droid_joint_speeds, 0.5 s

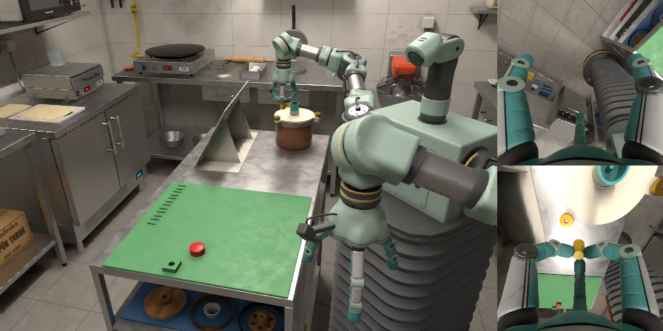R joints 72 134 -67 77 -126 128 -29, -36 -734 232, 0 0 -100, -34 94 0, 15, tips 0 -18 132, 12 7 132, -13 7 132. L joints 116 40 -91 91 -119 134 -65, 493 229 303, 0 0 -100, 35 -94 0, 142, tips 0 82 146, 71 -41 147, -71 -41 147. Torso joints 379. Base. Camera 883 589 779, -43 -77 -46, -86 50 -3

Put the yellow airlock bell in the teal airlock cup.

[-0.17, -0.13, -0.11, -0.89, 0.07, -0.07, -0.72, 1.00, 0.000, 0.002, 0.000, -0.002, 0.000, 0.000, 0.000, -0.002, 0.000, 0.00, 0.00, 0.00, 0.00, 0.00, 0.00, 0.00, 0.00, 0.000, 0.000, 0.000, 0.000, 0.000, 0.000, 0.000, 0.000, 0.000, 0.000, 0.000, 0.000, 0.000]
